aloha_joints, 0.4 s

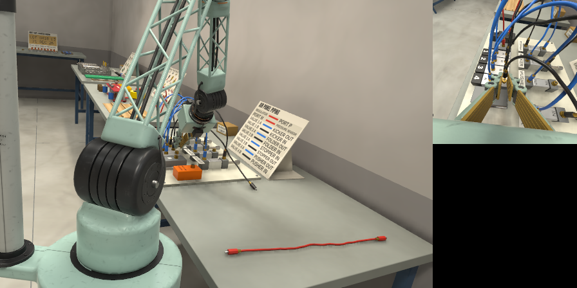R joints 16 30 135 123 36 -162, 754 -37 107, 63 33 -70, 46 -89 0, 13. Torso joints 19. Base. Camera -617 -176 534, 96 -1 -29, 3 -99 13
[0.283, 0.525, 2.352, 2.140, 0.624, -2.828, 0.08, 0.019, 0.000, 0.000, 0.000]

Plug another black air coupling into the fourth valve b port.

[0.282, 0.524, 2.351, 2.135, 0.619, -2.823, 0.00, 0.019, 0.000, 0.000, 0.000]
